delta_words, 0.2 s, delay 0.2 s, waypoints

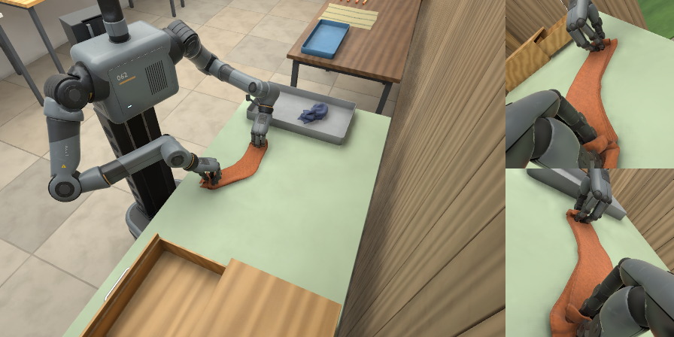R -160 963 808, 4 100 1, 92 -4 38, 2, tips 16 34 125, 24 51 125, 6 53 126, -13 48 121. L 21 969 1010, -2 100 -6, 26 6 96, 2, tips 16 -36 124, 24 -54 125, 6 -55 125, -13 -48 121. Base. Camera 988, 0 75 66, 100 0 0

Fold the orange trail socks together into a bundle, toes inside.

R right 31 up 61 away 12 tipnear 1 ccw 4 tipleft 2 close 2t503524492i499487495m500494496r500499500 L right 1 down 4 away 1 tipaway 0 close 2t503478492i499515495m500506497r500500500 B500500500
